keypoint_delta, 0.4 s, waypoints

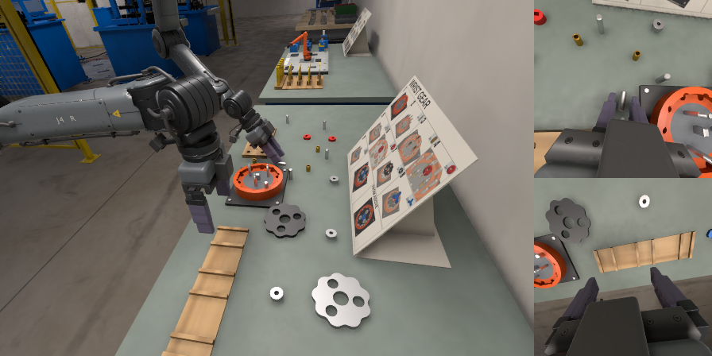R -127 349 388, 0 100 0, -18 0 -98, 94. L 1 473 757, 54 82 -18, -32 0 -95, 27. Base. Camera 506, -4 59 80, 100 7 0

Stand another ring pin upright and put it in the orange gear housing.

R500500500 L500513500499500499500500498 B500500500
